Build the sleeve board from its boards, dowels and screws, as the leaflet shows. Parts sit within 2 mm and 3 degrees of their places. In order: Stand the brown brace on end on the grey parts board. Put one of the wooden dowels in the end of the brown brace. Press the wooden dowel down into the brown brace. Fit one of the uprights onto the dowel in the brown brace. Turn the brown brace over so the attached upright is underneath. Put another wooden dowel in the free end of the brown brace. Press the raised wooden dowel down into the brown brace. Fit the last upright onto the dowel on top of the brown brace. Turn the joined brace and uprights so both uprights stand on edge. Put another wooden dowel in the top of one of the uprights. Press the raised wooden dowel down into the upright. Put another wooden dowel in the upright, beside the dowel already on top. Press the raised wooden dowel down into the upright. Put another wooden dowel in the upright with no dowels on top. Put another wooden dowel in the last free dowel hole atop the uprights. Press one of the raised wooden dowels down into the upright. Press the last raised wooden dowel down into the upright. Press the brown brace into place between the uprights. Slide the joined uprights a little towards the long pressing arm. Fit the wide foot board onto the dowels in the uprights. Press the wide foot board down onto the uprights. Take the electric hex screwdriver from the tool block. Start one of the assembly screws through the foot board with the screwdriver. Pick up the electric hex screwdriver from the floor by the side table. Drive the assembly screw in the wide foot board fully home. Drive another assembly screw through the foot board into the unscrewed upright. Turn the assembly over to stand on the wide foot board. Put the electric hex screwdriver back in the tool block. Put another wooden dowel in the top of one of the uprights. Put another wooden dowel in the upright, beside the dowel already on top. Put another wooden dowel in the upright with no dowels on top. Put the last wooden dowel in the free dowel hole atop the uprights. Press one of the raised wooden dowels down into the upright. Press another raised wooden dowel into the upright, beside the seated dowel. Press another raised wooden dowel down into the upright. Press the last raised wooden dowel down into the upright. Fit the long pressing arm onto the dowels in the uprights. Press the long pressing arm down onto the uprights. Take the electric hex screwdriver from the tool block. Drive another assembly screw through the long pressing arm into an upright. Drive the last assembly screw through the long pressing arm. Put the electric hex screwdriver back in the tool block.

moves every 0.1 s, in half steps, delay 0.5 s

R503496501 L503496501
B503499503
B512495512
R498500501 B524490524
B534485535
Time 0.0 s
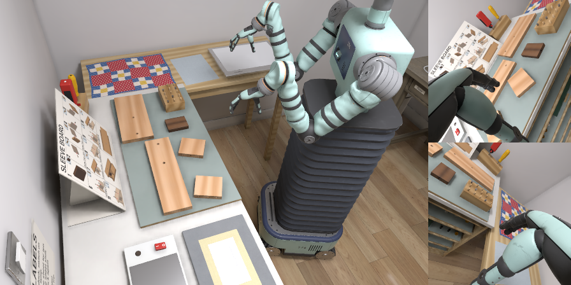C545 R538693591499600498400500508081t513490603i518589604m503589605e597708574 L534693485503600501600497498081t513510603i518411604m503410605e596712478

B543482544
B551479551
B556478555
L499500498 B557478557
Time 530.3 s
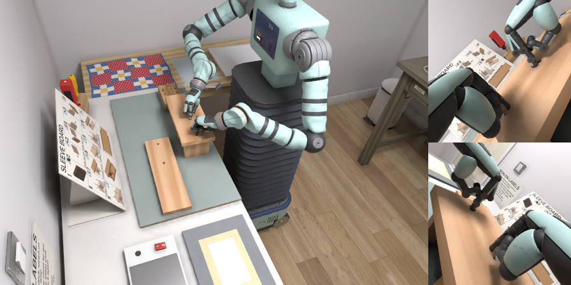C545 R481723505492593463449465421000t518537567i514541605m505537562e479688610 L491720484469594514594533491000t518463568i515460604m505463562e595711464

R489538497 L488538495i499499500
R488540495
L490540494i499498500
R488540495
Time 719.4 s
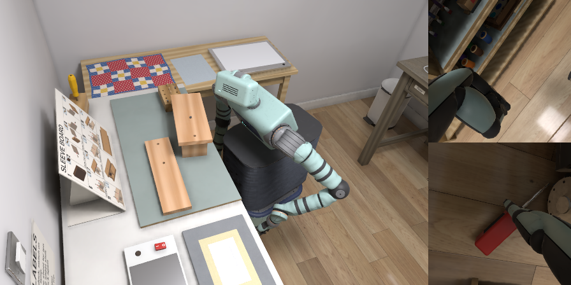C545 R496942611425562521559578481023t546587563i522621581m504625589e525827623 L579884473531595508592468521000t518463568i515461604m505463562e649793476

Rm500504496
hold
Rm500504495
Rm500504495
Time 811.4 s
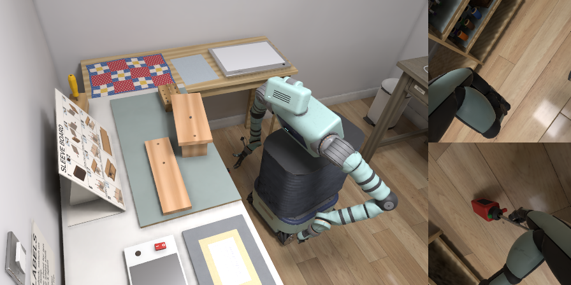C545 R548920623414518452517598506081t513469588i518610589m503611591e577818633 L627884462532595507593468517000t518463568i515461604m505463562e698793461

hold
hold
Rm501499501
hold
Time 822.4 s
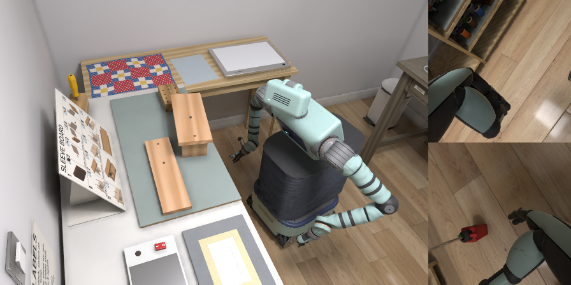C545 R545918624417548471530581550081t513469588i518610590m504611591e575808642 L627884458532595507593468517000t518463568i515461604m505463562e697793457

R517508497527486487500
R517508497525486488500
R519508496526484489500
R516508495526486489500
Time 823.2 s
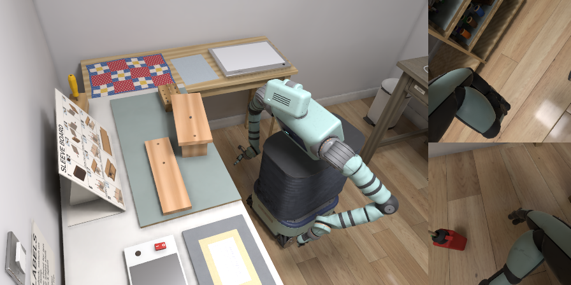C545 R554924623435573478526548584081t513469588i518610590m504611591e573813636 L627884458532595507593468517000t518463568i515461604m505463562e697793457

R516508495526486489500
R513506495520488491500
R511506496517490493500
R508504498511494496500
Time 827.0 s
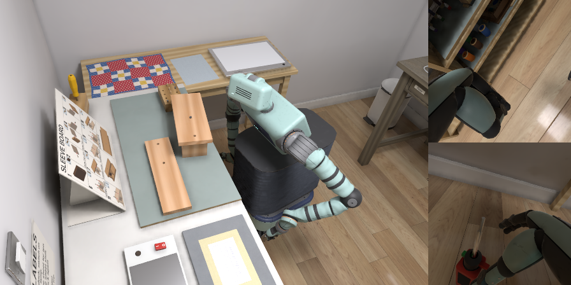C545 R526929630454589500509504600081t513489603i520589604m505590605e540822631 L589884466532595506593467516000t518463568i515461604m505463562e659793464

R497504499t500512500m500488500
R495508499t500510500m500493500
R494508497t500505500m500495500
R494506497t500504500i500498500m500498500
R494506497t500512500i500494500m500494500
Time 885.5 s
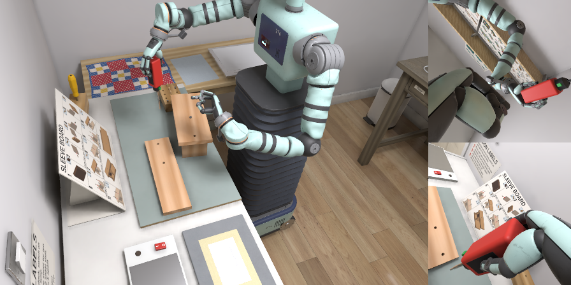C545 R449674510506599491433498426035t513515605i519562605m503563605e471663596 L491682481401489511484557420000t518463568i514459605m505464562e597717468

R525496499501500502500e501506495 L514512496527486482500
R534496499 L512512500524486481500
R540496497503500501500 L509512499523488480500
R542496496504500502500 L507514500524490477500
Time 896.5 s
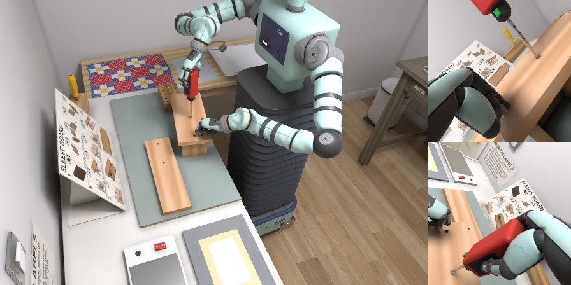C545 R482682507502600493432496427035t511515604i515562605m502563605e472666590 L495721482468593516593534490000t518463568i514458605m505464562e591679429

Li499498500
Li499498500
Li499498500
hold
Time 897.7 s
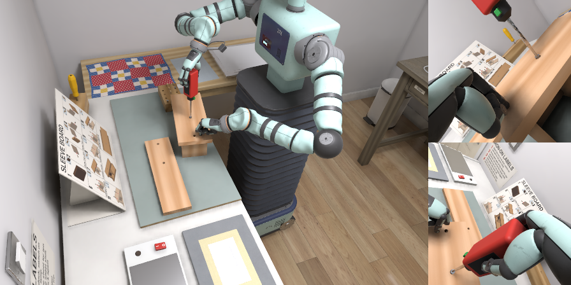C545 R482682507502600493432496427035t511515604i515562605m502563605e472666591 L495721482467593515593534490000t518463568i514458605m505464562e591679429

hold
hold
hold
hold
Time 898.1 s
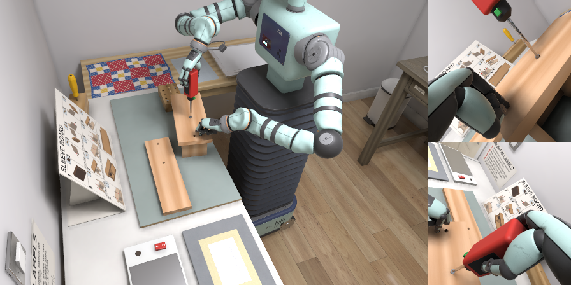C545 R482682507502600493432496427035t511515604i515562605m502563605e472666591 L496721482467593515593534490000t518463568i514457605m505464562e591679429

hold
Li499497500
Li499497500
Li499497500
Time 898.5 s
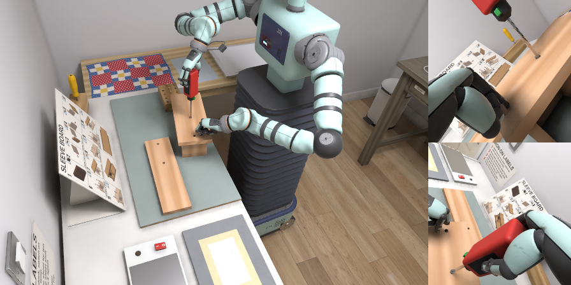C545 R482682507502600493432496427035t511515604i515562605m502563605e472666591 L496721482467593515593534490000t518463568i514457605m505464562e591679429

Li499497500
Li499497500
Li499497500
Li499497500
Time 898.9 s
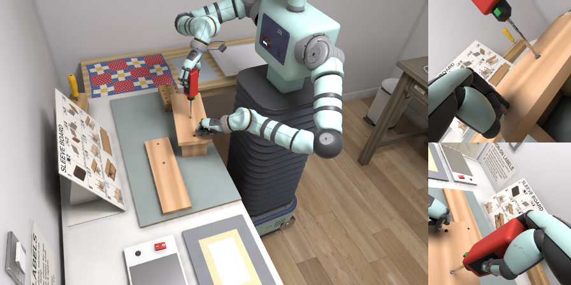C545 R482682507502600493432496427035t511515604i515562605m502563605e472666591 L496721482467593515593534490000t518463568i514457605m505464562e591679429

Li499497500
Li499497500
Li499497500
hold
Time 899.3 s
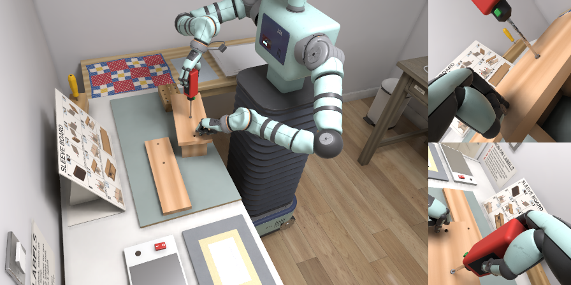C545 R482682507502600493432496427035t511515604i515562605m502563605e472666591 L496721482467593515593534490000t518463568i514457605m505464562e591679429

hold
hold
R496498500
R496496500
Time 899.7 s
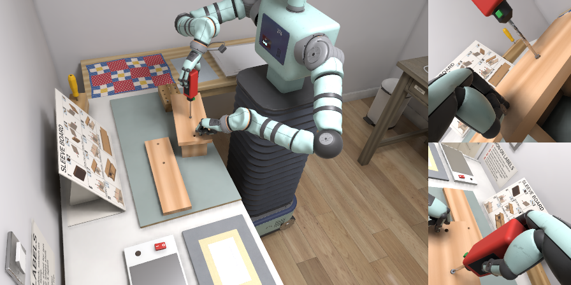C545 R482683507502600493432496427035t510515604i516562605m502563605e473667591 L495721482468593516593534490000t518463568i514457605m505464562e591679429

R496494500
Li499496500
hold
hold
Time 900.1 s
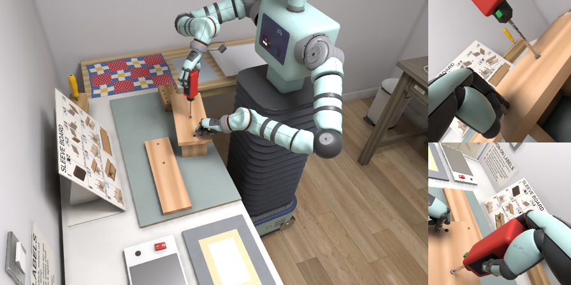C545 R482683507502600493432496426035t510515604i516562605m502563605e473667591 L495721482468593516593534490000t518463568i514457605m505464562e591679429

hold
R497500499
hold
R496502500
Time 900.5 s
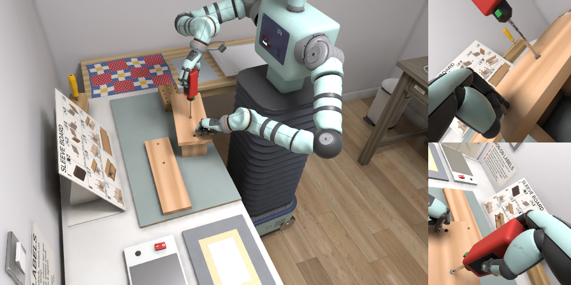C545 R482682507502600493432496427035t511515604i515562605m502563605e472666591 L495721482468593516593534490000t518463568i514457605m505464562e591679429

hold
hold
hold
hold
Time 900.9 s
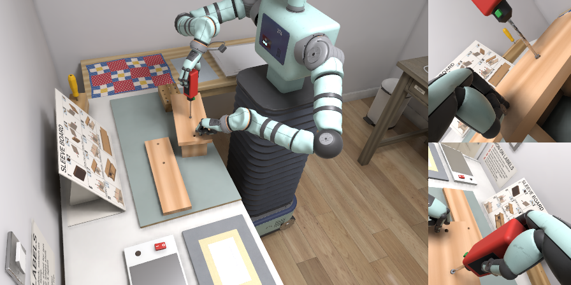C545 R482682507502600493432496427035t511515604i515562605m502563605e472666591 L496721482468593516593534490000t518463568i514457605m505464562e591679429

hold
R496502500
hold
R495502499
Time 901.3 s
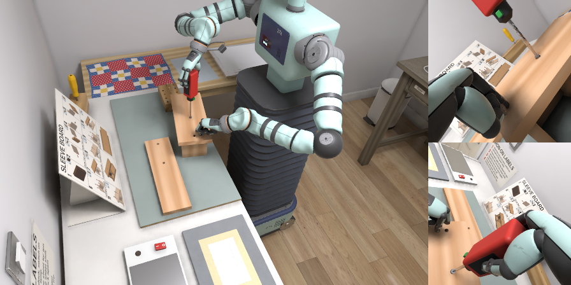C545 R482683507502600493432496426035t511515604i516562605m502563605e473667591 L496721482468593516593534490000t518463568i514457605m505464562e591679429

R495502499
hold
hold
hold
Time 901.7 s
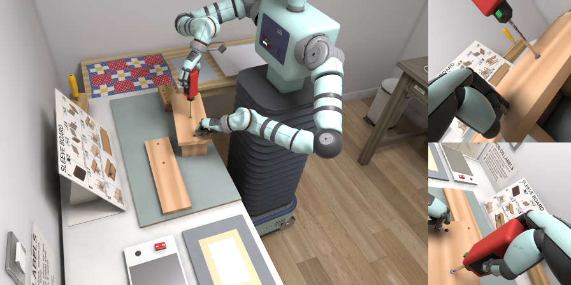C545 R482683508502600493433496426035t508515604i516562605m503564605e473667591 L496721482467593515593534490000t518463568i514457605m505464562e591679429

Rt518548474i500470489m500477491
R496504500
R496514500t519548474i499471489
R496520500
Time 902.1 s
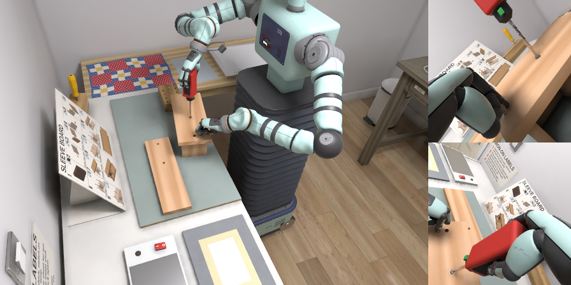C545 R482683507502600493433496426034t502516603i517561605m504565605e473667591 L496721482467593516593534490000t518463568i514457605m505464562e591679429

R494524501t516547476i495470487m500478493
R491524501 L494528501
R490526499
Li500499500
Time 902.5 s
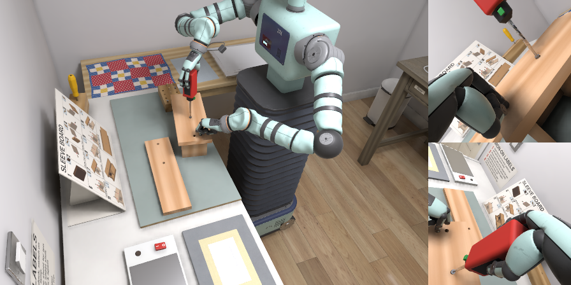C545 R482683507502600492433495426034t501517603i522560605m504566605e473667591 L496721482467593515593534490000t518463568i514457605m505464562e591679429

Rt523544479 Li500500499
hold
R489524502 Li500501499
hold
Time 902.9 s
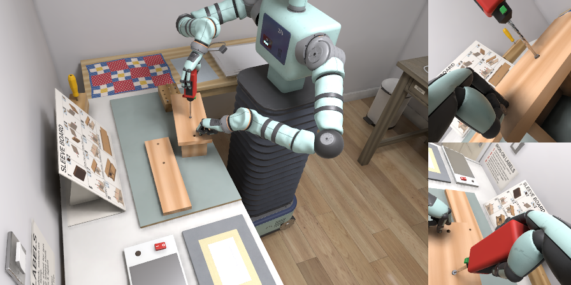C545 R483684507502600491434495425030t493519600i521557605m508566605e473668592 L496721482467593515593535490000t518463568i514455606m505464562e591680429

R492524502
hold
hold
Li500501499
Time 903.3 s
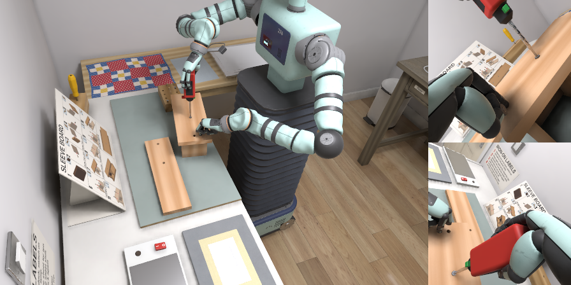C545 R483684507502600491435494424028t488520598i521555604m508566605e473669592 L496721482467593515593535490000t518463568i514456606m505464562e591680429

Li500501499
R490520503505510497500t530542483i496478489 Li500501499
Li500501499
R491516501 Li500501499
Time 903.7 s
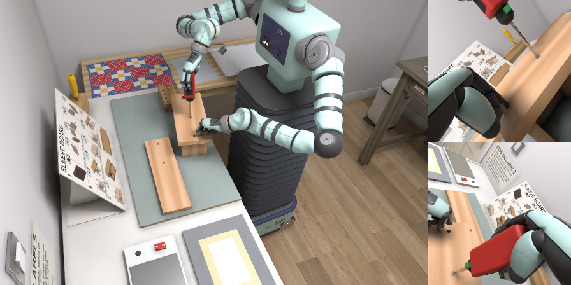C545 R483685507501600491435494424026t486521597i520554604m509565604e473669592 L496721482467593515593535490000t518463568i514456606m505464562e591680429

R493506500
R493498500
R491492501 Li500501499
R492486502
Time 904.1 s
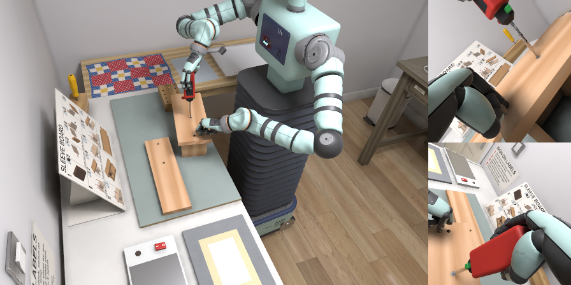C545 R482685507501600490436493424025t485521597i522552603m509565604e473670593 L496721482467593515593535490000t518463568i514456605m505464562e591680429

R495482503 L498528501
R495480503
hold
R496496500
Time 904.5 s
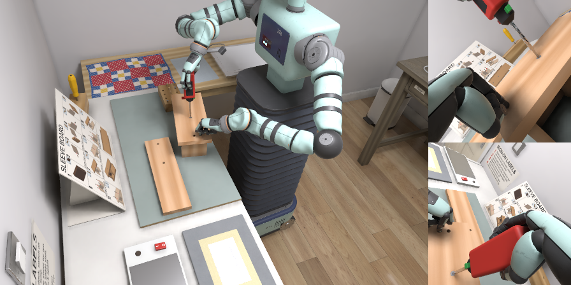C545 R482684507501600492435495424026t487521598i523553603m509566605e473669592 L495721482467593516593535490000t518463568i514458605m505464562e591679429

Rt524544481
hold
hold
Rt523543481m497479493 Li500499500
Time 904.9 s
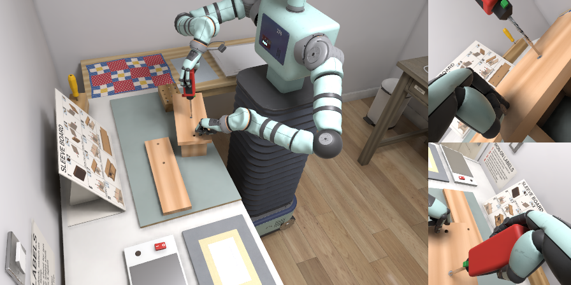C545 R482682508502600492433495426028t490519599i523554604m508566605e472666591 L495721482467593515593534490000t518463568i514458605m505464562e591679429

hold
R498496501
hold
R497496499t522543482i494478490
hold
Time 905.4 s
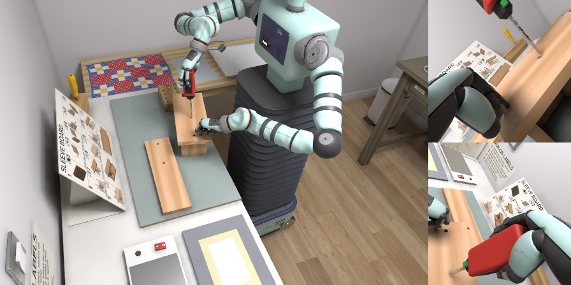C545 R482682508502600493432496427028t490519599i523554604m508566605e472666591 L495721482467593516593534490000t518463568i514458605m505464562e591679429

hold
R493496500 L498526501
R489492497t522542482i496476488 L497522502
R483488494 L497514502
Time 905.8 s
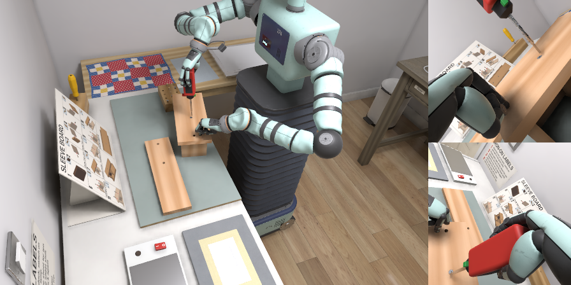C545 R482682508502600493432496427028t489520599i522554604m507566605e472665591 L495721482467593516593534490000t518463568i514457605m505464562e591679429

R476484491500502500500 L498506501
R469486490501508497500 L500494500i499498500
R464488491502514496500 L502482496i499497500
R464490491501520497500t523541484i497477489 L505472493
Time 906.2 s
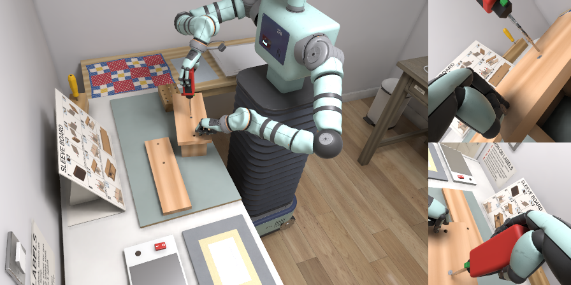C545 R481681507502600493432496427028t488520598i520555604m507565605e472665591 L495721482468593515593534490000t518463568i514458605m505464562e591679429

R468494493501522497500 L508468490i500498501
R469494495502522496500 L508468490i500499500
R466496494502522496500i495479490e503494482 L507470491i500501500
R463498492500522496500 L503476494i500501500
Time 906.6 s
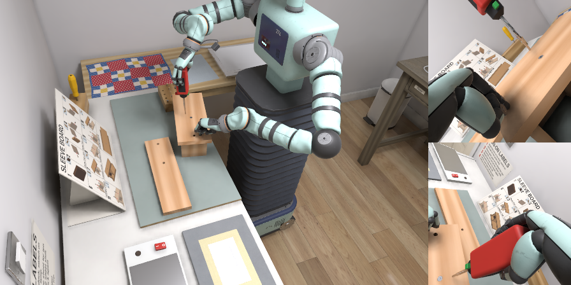C545 R473679504504600494426499432027t486520598i519554604m507565605e472662589 L495719481469594515594532490000t518463568i514459605m505464562e591677428

R463498492500522496500 L501480495
R464496493502522496500 L503486498
R464496493502522496500 L503492501
R466494494501522497500t522541484
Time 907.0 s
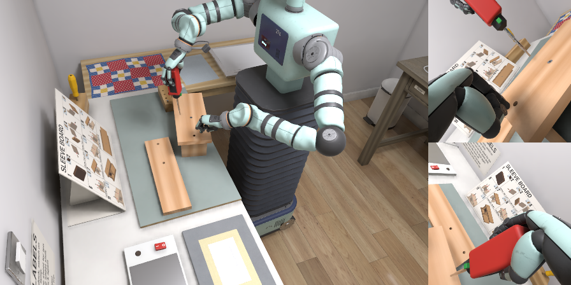C545 R467679503506600495417502444026t487520598i522553604m507565605e472660586 L496713478469594515594532490000t518463568i514459605m505464562e592671425

R469496495501522497500
R475496496501518497500
R480496498501514497500
R486496499499510498500
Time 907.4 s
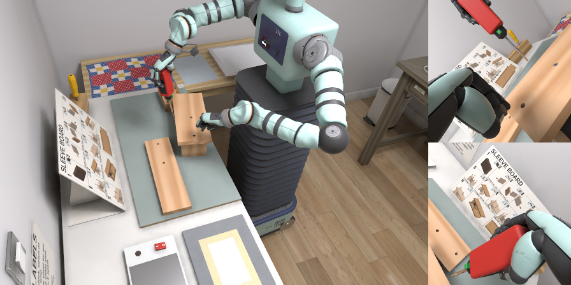C545 R458679500509599495409507459027t486520598i521553604m507565605e472657581 L496711477469594515594532490000t518463568i515460604m505464562e593669425

R491496501500504500500
Rt521541484 L502496503
hold
R502494503
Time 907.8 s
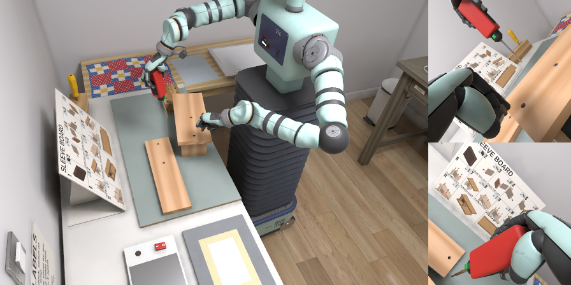C545 R452679498512599494404510473026t486520598i521553604m507565605e473654578 L496711477469594515594532490000t518463568i515460604m505464562e592669425

R502494503500502500500
hold
hold
R500496504
Rt521540485
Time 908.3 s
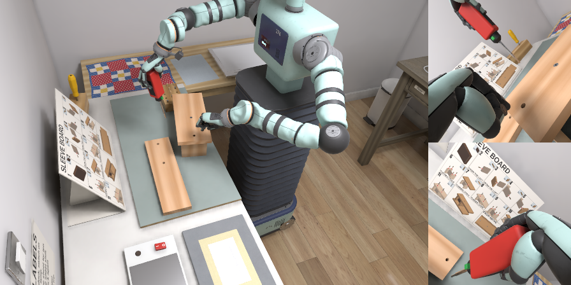C545 R451679498512599494404510474026t486520597i521553604m507565605e474654577 L496710477469594515594532490000t518463568i515460604m505464562e593668425

hold
hold
hold
Lt500499502i500497501m500500501
Lt499501515i499485504m500499510
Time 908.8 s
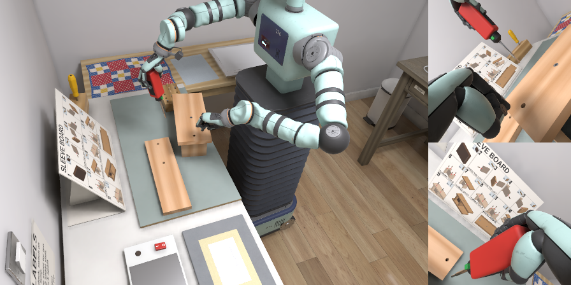C545 R451679498512599494404510475026t485520597i521553604m507565605e474654577 L496710477469594515594532490000t518463568i515460604m505464562e593668425

Lt497516531i500467503m499488529
Lt496536534i502457500m498468539
Lt496545522i504464497m499451532
Rt520540485m498480493 Lt498534508i504476496m500461516
Lt499518499i502489497m500476502
Lt499507498m500488499
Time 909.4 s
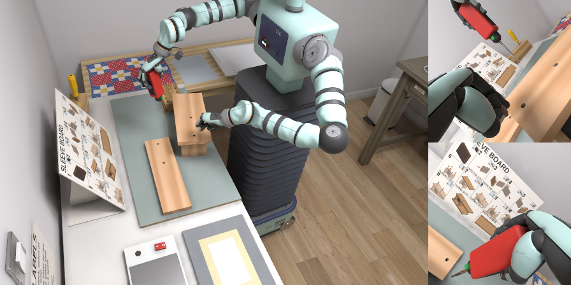C545 R451679498512599494404510475026t485520597i521553604m507565605e474654577 L496710477469594515594532490000t517464582i514448607m505463574e593668425

hold
hold
L499496503503500501500t500501500
L499494503505498501500
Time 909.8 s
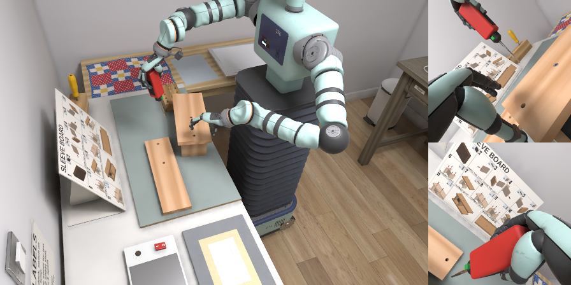C545 R451679498512599494404510475026t485521597i521553604m508565605e474654577 L496710477469594515594532490079t513507604i518414605m504417606e593668425

L499492503511496503500
L497488502516492504500
L494484501522490506500
L492480502529488506500
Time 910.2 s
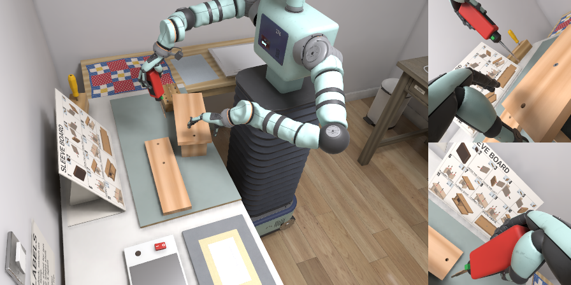C545 R451679498512599494404510475026t485521597i521553604m508565605e474654577 L496710477469594516594533490081t512510603i518412605m504410605e593669425

L490478503532486507500
L490478503533486509500
L491480505533486509500
L490480503533486509500
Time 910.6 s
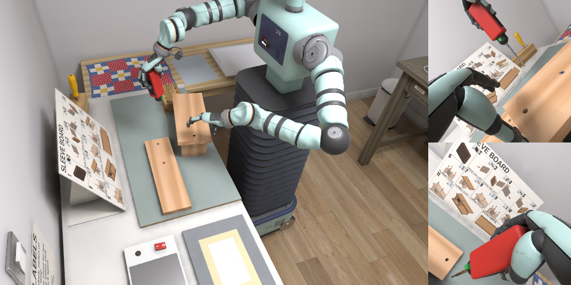C545 R451679498512599494404510475026t485521597i521553604m508565605e474654577 L494707477465589528593537502081t513511603i518412605m504410605e595671425

L490478503533486509500
L491478505533486509500
L491480505532484507500
L489482504532484507500
